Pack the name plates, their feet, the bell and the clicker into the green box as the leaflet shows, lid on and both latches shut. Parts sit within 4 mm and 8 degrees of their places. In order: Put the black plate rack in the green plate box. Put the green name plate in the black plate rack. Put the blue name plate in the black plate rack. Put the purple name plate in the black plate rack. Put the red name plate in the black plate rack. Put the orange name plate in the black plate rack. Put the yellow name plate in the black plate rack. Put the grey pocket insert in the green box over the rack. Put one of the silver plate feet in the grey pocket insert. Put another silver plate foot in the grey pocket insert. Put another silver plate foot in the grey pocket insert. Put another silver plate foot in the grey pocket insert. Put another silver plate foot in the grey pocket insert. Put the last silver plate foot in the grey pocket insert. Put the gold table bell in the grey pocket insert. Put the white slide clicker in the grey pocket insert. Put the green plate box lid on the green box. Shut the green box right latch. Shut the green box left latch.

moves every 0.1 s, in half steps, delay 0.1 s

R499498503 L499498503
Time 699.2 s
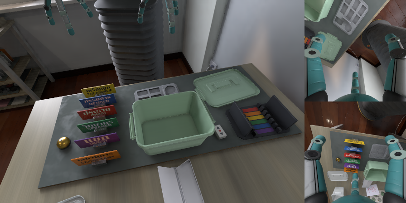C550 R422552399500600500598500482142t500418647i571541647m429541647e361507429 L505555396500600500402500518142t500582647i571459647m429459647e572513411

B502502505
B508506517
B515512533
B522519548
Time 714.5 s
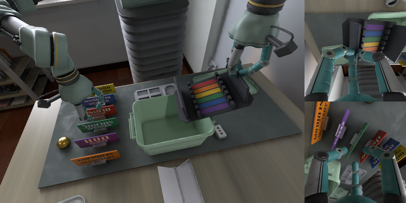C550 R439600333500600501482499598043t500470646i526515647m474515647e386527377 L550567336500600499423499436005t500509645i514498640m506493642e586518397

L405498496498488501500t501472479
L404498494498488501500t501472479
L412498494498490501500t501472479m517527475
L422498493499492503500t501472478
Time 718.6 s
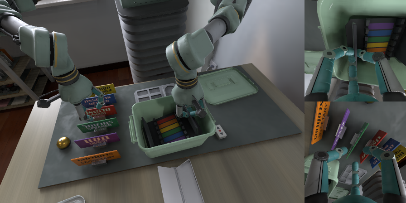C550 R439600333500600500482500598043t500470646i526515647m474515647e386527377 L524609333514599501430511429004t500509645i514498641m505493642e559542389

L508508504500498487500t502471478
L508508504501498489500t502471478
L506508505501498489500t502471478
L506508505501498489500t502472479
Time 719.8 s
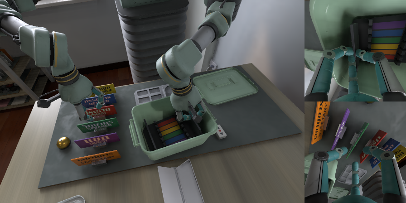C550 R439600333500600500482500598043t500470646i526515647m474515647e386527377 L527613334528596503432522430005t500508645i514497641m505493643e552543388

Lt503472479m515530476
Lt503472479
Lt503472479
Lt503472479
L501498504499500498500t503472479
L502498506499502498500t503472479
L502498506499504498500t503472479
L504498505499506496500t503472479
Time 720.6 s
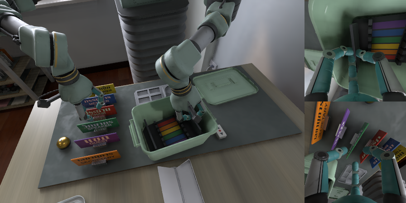C550 R439600333500600500481500598043t500470646i526515647m474515647e386527377 L527614334528596503432522430005t500508645i514497641m505493643e551543388

L502500506499506496500t503472480
L502500506499508498500t503472480
L502498506499508498500t503472480
L502498508499508498500t503472479m515530475
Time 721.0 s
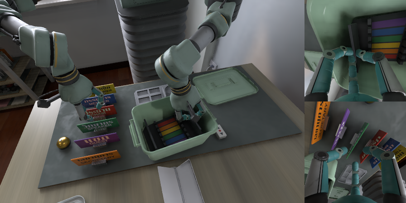C550 R439600333500600500481500598043t500470646i526515647m474515647e386527377 L527614334529596502429523433004t500508645i514496642m504493643e552543388

L502498508499508498500t503472480
L502498508499508498500t503473480i474509482m516530474
L502498508499508498500t503473480
L502498506499508498500t503473480
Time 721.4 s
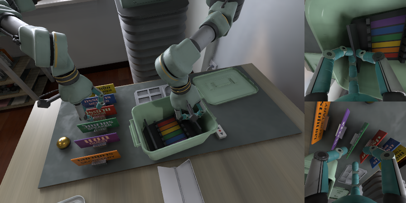C550 R439600333500600500482500598043t500470646i526515647m474515647e386527377 L527614335529596500426522436004t500508645i513496642m504494643e554543388

L502498506499508498500t503473480i475511482m516529475
L502498506499508498500t503473480
Lt503473480m517529474
Lt503473480i474510482m517529473
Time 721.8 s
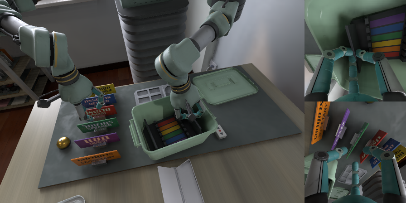C550 R439600333500600500482500598043t500470646i526515647m474515647e386527377 L527614335529596499424523439004t500508645i513495642m504494643e555543389

Lt503473480
Lt503473480i475512481m517529474
Lt503473480
Lt503473480
Lt503473480
Lt503473480m518528473
L504498505t503473480
Lt503473480
Lt503473480
Lt503473481
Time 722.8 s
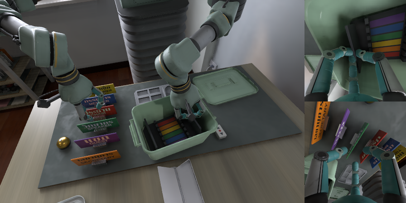C550 R439600333500600500482500598043t500470646i526515647m474515647e386527377 L527614335529596499424523440004t500508645i513495642m504494643e555543389

Lt503473481
Lt503473481
Lt503473481
L503496503502502499500t501486492i486506492m511516488
Lt500500499i499500500m501500500
Lt500501500i501499500m499499500
L501496504500502500500t500502500i502499500m498499500
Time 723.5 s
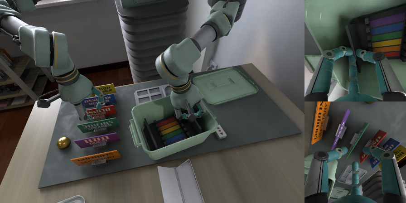C550 R439600333500600500482500598043t500470646i526515647m474515647e386527377 L527614335529596499423523440006t500510645i514495643m503492644e555543389

Lt500502500i502498500m497500499
Lt500506500i504497501m490498500
Lt500507500i504496502m484495501
Lt500506501i503496503m484498503
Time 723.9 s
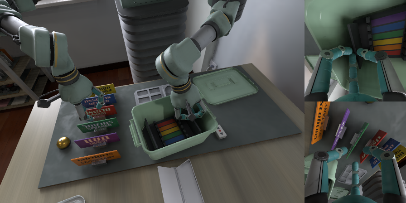C550 R439600333500600500481500598043t500470646i526515647m474515647e386527377 L527614335529596499423523441013t500515645i517492643m497491644e555543389

Li500498503
Li498500502
Lm495502501
Lm495502501
Lm495502501
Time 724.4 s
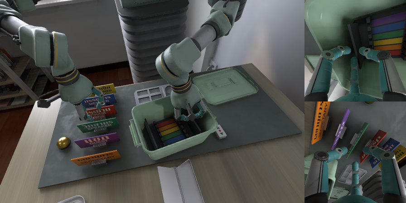C550 R439600333500600500482500598043t500470646i526515647m474515647e386527377 L528614335529596499423523441023t500520646i518490646m485489646e555543389

Lm495502501
Lm495502501
hold
Lm496502501
L501490502
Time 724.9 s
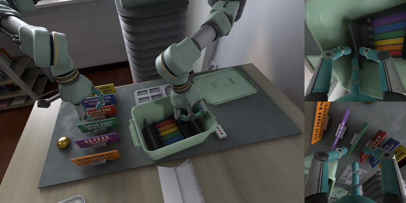C550 R439600333500600500481500598043t500470646i526515647m474515647e386527377 L527614335529596499423523441024t500520646i517490646m482490646e555543389

L499480503
L494464502m498502501
L490452501
L490442501m502500500
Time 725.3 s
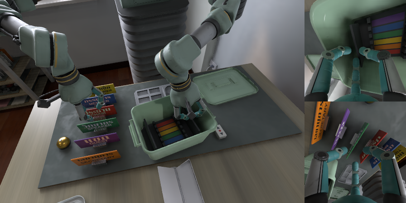C550 R439600333500600500482500598043t500470646i526515647m474515647e386527377 L527611335529596499423523441025t500520646i517490646m479491647e555541388

L492436502m503499499
L497438505
L504440507500498500500m502499499
L509444510499494503500
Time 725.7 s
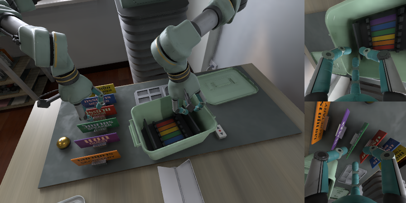C550 R439600333500600500482500598043t500470646i526515647m474515647e386527377 L525602335529596499423523441024t500520646i517490646m482491647e555535388

L516446510500490506500
L519446513498482513500
L524442516497476518500
L533436519496468522500
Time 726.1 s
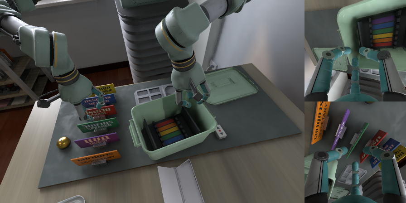C550 R439600333500600500482500598043t500470646i526515647m474515647e386527377 L527594336525597500426519436023t500520646i517490646m483490646e559530388

L539430519497464524500e572486515
L546430521496462526500
L548434525496462526500
L553440528497462524500
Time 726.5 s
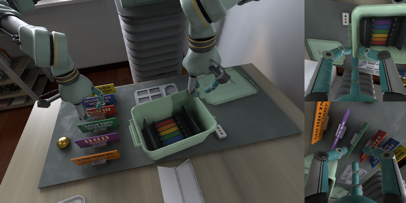C550 R439600333500600500481500598043t500470646i526515647m474515647e386526377 L533583339512599501437508423023t500520646i517490646m483490646e571527391

L554448532496460522500
L557456535498458515500
L559466541499456509500
L560474544499454504500
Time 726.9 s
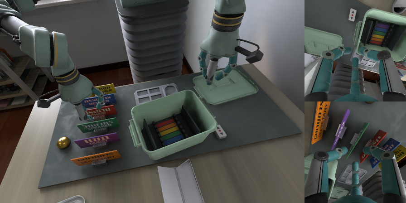C550 R439600333500600500482500598043t500470646i526515647m474515647e386526377 L541576344501600500455501411023t500520646i517490646m483490646e585526396

L562482546501454502500
L565488549500454500500
L568490550500454500500
L568490552500454500500
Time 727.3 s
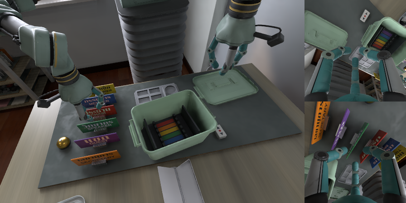C550 R439600333500600500482500598043t500470646i526515647m474515647e386526377 L550573351500600500479500402023t500520646i517490646m483490646e595526402

L568490552500452500500
L567492553502454499500e553516544
L567494553502454499500
L564494551500456500500
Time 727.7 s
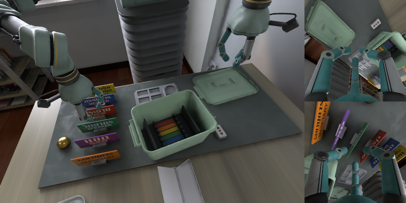C550 R439600333500600500482500598043t500470646i526515647m474515647e386527377 L560572359500600500505500400023t500520646i517490646m483490646e605528409

L561494548500458500500
L553492542500462500500
L545494536500468500500
L535496527500476500500
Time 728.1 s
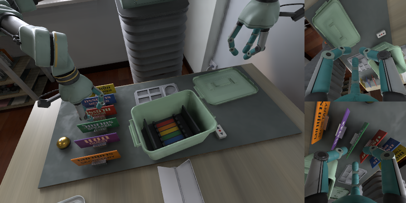C550 R439600333500600500481500598043t500470646i526515647m474515647e386527377 L570571366500600500527500404023t500520646i517490646m483490646e613530417

L525498520500484500500
hold
L506498506
hold
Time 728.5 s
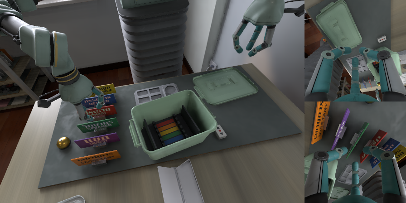C550 R439600333500600500482500598043t500470646i526515647m474515647e386527377 L574571369500600500536500407023t500520646i517490646m483490646e616531422

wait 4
L500498500
hold
hold
hold
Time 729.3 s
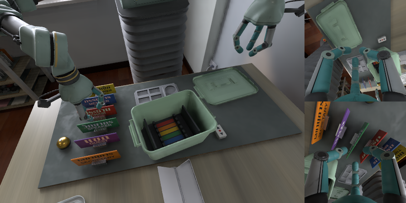C550 R439600333500600500481500598043t500470646i526515647m474515647e386527377 L574571368500600500536500407023t500520646i517490646m483490646e617530422

hold
R499508504t500505500i496497500m504497500
R499520504
R499538504t500505500i496497500m504497500
R499552503t500503499i496498499m504498499
R499564503t500511496i486492494m514492494
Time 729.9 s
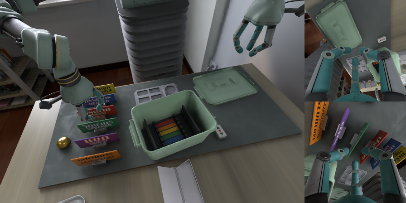C550 R439603333500600500481500598035t500475646i522512647m478512647e386528377 L574571368500600500536500407023t500520646i517490646m483490646e616530422

R497568503498500501500t500504499i495497498m505497498
R497558503t500509497i488493495m512493495
R499542503t500495502i506504503m494504503
R501524502t500495502
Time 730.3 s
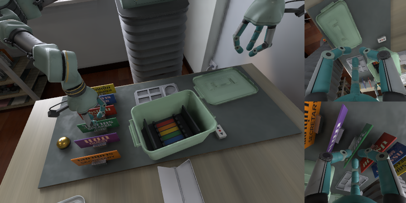C550 R439613333500600500482500598017t500482644i514507643m486507643e387534377 L574571368500600500536500407023t500520646i517490646m483490646e616530422

hold
hold
hold
hold
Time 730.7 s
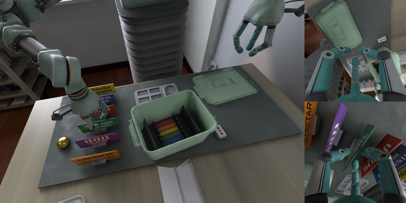C550 R439617333500600500481500598029t500477646i520511646m480511646e387536377 L574571368500600500536500407023t500520646i517490646m483490646e616530422

Rt500508500i493496500m507496500
Rt500503499i497498499m503498499
Rt500512495i484491492m516491492
Rt500504500i496498500m504498500
Rt500501502i499500502m501500502
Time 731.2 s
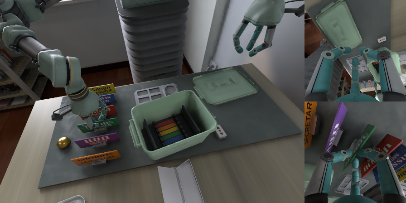C550 R439617333500600500481500598010t500485644i511506643m489506643e387536377 L574571368500600500536500407023t500520646i517490646m483490646e616530422

Rt500494503i503501504m497501504
Rt500500501i500500501m500500501
Rt500514493i483490490m516490490
Rt500504500i498499500m502499500
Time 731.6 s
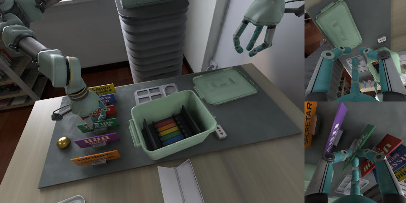C550 R439617333500600500481500598013t500484647i512507646m488507646e387536377 L574571368500600500536500407023t500520646i517490646m483490646e616530422

Rt500505498i494496497m506496497
Rt500514492i484490489m516490489
Rt500522485i475485478m526485478
Rt500517489i481488484m520488484
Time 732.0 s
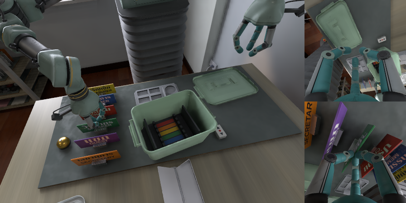C550 R439617333500600500481500598001t500489645i506504644m494504644e387536377 L574571368500600500536500407023t500520646i517490646m483490646e616530422

R501488502t500516491i482489486m518489486
R501478502t500515492i483489487m517489487
R501468502
R501462504
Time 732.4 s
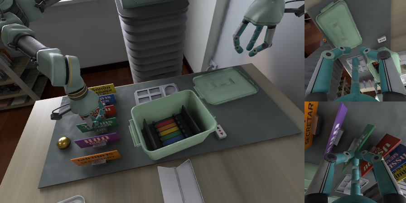C550 R439615333500600500482500598000t500489645i505504643m495504643e387535377 L574571368500600500536500407023t500520646i517490646m483490646e616530422

R501462504t500515492i483490488m517490488
R499466504t500514492i484490488m516490488
R499476503i485490489m516490489
Rt500513493i485491490m515491490
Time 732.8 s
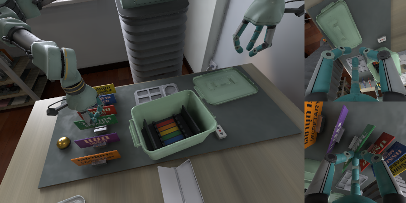C550 R439610333500600500481500598000t500489645i505504644m494504644e386533377 L574571368500600500536500407023t500520646i517490646m483490646e616530422

R501492502i486491490m514491490
Rt500512494
Ri487492491m513492491
Rt500511494i488492492m512492492
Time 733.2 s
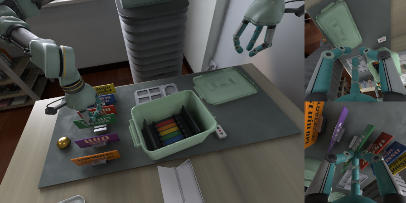C550 R439609333500600500482500598000t500489645i505504644m494504644e386532377 L574571368500600500536500407023t500520646i517490646m483490646e616530422

R501492502t500510495i489493493m511493493
R501484502500498500500i490493493
R503468501t500509495i490494493m510494493
R503450503i491494494m509494494
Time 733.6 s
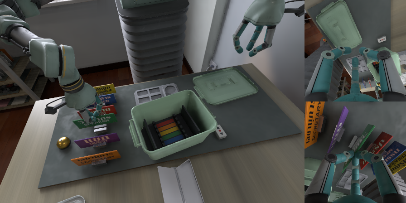C550 R439608333500600500481500598001t500489645i506504644m494504644e386532377 L574571368500600500536500407023t500520646i517490646m483490646e616530422

R505430503500498500500t500508495
R505408503500496500500t500508496
R514394498
R532386494500494500500t500509495i490494493m510494493
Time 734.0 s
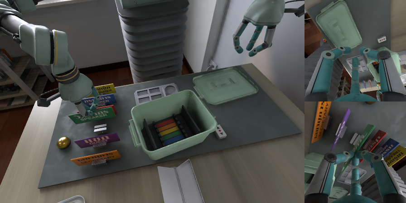C550 R439597333500600500480500598001t500488645i506504644m494504644e386527378 L574571368500600500536500407023t500520646i517490646m483490646e616530422

R560396490500494500500t500510495
R586418486500492500500
R608444485500492500500
R623470485500492500500i489493493m511493493
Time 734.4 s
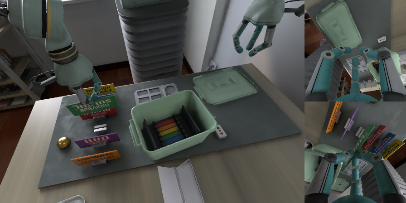C550 R448582331500600500476500597001t500488645i506504644m494504644e390519375 L574571368500600500536500407023t500520646i517490646m483490646e616530422

R631484485500492500500
R633494484500492500500
R633496484500492500500i490494493m510494493
R631496483
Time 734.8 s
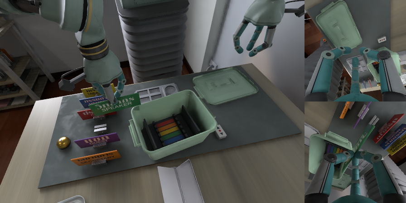C550 R469580329500600500472500596001t500488645i506504644m494504644e407517367 L574571368500600500536500407023t500520646i517490646m483490646e616530422

R631496483500492500500i490494494m510494494
R631498485
R630504487497492499500
R624514489497492499500
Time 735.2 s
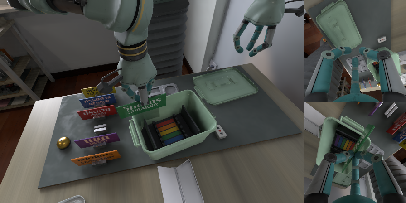C550 R490580326499600501468499595001t500489645i506504644m494504644e426516362 L574571368500600500536500407023t500520646i517490646m483490646e616530422

R606530492497492499500t500509496i491494494m509494494
R582552494
R551568497t500508496
R527574498i492495495m508495495
